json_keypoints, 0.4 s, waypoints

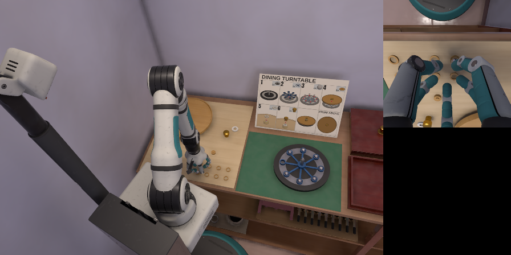R 369 146 75, 0 -1 -100, 63 78 0, 35, tips 0 -26 147, 24 -8 146, 15 20 147, -15 20 146, -24 -8 147. Base. Camera -185 -410 1352, 45 44 -78, 52 -84 -17
{"arm": {"points": [368.8, 147.2, 194.8, 351.8, 125.1, 74.9, 386.2, 167.6, 74.7], "thumb": [0.0, -25.5, 146.7], "index": [24.4, -8.0, 146.5], "middle": [14.9, 20.4, 146.6], "ring": [-14.9, 20.4, 146.2], "little": [-24.1, -7.8, 146.8]}, "base": [0.0, 0.0, 0.000]}

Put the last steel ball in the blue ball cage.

{"arm": {"points": [360.9, 164.0, 182.8, 343.6, 142.7, 62.8, 378.1, 185.2, 62.7], "thumb": [0.0, -25.1, 145.9], "index": [24.5, -7.6, 146.2], "middle": [14.7, 20.4, 146.7], "ring": [-15.2, 20.5, 145.6], "little": [-24.0, -7.7, 146.9]}, "base": [-0.1, 0.0, 0.000]}
